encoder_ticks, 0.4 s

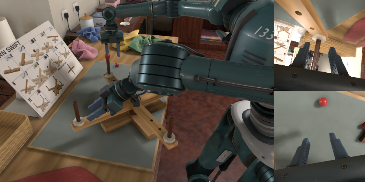R joints 70 61 -75 54 89 -84 -112, 496 -530 114, -2 10 -99, -97 -23 -1, 44. L joints 98 -8 -127 86 -136 68 -59, 546 -67 136, 79 2 -61, -3 100 0, 42. Torso joints 479. Base. Camera 412 505 645, -3 -80 -59, -100 4 0
2844,2745,1200,2668,3064,1088,774,44,3158,1954,601,3029,500,2820,1375,42,479,0,0,2048

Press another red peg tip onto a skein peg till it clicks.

2785,2706,1200,2510,3033,1188,642,44,3158,1954,601,3029,500,2820,1375,42,479,0,0,2048
